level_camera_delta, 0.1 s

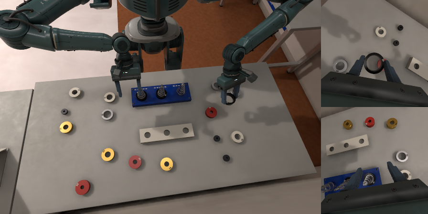R -109 643 340, 7 87 -49, -99 1 -13, 71. L 332 664 332, 22 86 -45, -89 -1 -46, 54. Base. Camera 787, 3 92 39, 100 -3 0

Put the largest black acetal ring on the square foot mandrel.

R454517481499500500500 L454478517500500500490 B500500500
